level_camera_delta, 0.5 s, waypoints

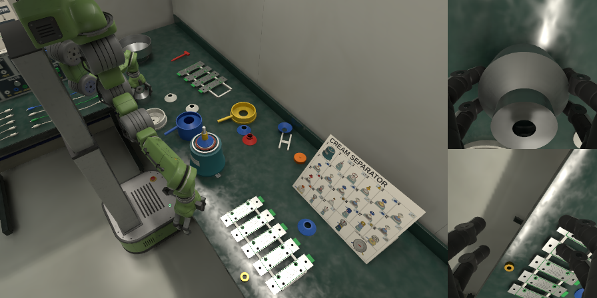R -136 931 462, 0 100 0, 42 0 91, 79, tips 19 -47 147, 18 48 147, -18 48 147, -18 -48 147. L -517 1105 1340, 0 100 0, 71 0 70, 79, tips 19 49 147, 18 -46 147, -18 -46 147, -18 48 146. Base. Camera 1919, -2 77 64, 100 2 0

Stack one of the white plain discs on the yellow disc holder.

R500500501500500500499t500500500i500500500m500501500r500500500 L500480500500500500485t500480498i500535493m500534494r500462493 B500500500
